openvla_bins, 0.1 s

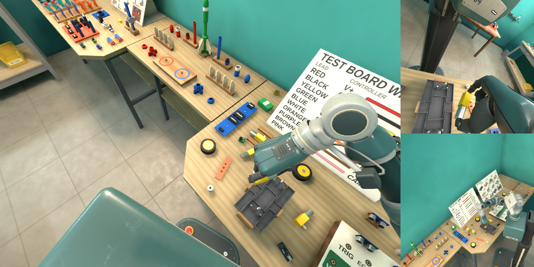R 170 109 454, 7 51 85, -96 26 -7, 38, tips 16 12 124, 15 84 125, 6 45 62, -10 43 56, -22 42 51. Base. Head 28 58. Camera 1353, 0 -53 -85

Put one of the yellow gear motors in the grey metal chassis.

121 140 135 126 114 109 60 128 128 128 128 128 128 128 128 128 128 128 128 128 128 128 128 128 128 128 128
